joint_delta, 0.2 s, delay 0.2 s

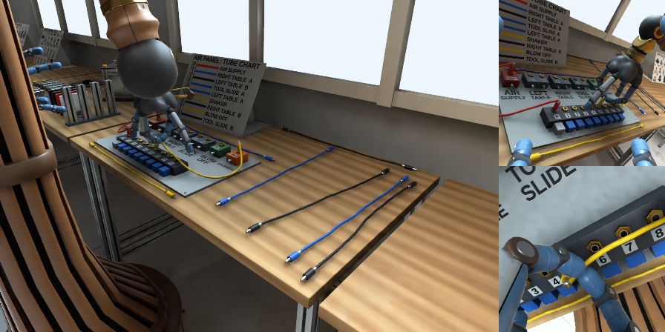R joints -91 -26 32 115 14 -92 -134, 310 -46 77, 0 0 -100, -96 -27 0, 0, tips 0 -9 165, 119 0 176, 0 8 166, -119 0 175. L joints 13 -56 33 98 126 -90 34, 122 297 244, 84 -55 2, -19 -26 95, 195, tips 0 110 179, 110 0 179, 0 -109 179, -109 0 179. Torso joints 622. Camera -220 -1006 505, 63 64 -44, 72 -70 0

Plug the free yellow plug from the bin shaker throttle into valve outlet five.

R499504498489497508500500t500512491i498500501m500484488r503500502 Lt500501500i500500500m500500500r499500500
